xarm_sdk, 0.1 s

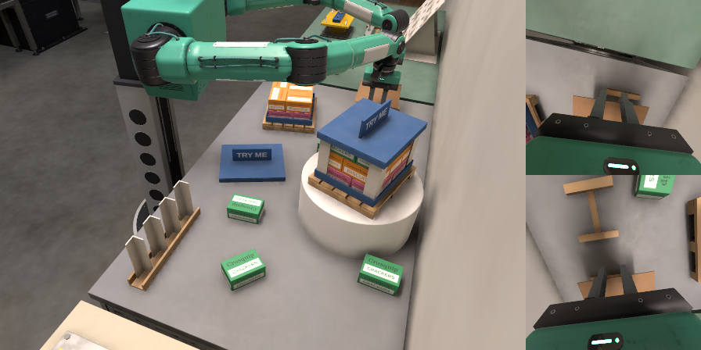R 693 43 99, 0 -2 -100, -99 13 0, 26. L 718 234 103, 0 3 -100, 99 -13 0, 26. Base. Camera 557 -1145 778, -15 74 -66, 98 21 0
right.set_servo_cartesian([693.4, 42.8, 99.0, -179.8, -1.2, -97.7])
right.set_gripper_position(203)
left.set_servo_cartesian([717.9, 234.3, 102.5, -180.0, -1.8, 82.6])
left.set_gripper_position(200)
base.move(0.0, 0.0, 0.0)

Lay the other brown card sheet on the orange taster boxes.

right.set_servo_cartesian([656.0, 41.5, 128.1, -179.8, 0.3, -96.2])
right.set_gripper_position(202)
left.set_servo_cartesian([673.9, 216.7, 129.4, -179.8, -0.6, 83.6])
base.move(0.1, 0.1, 0.0)
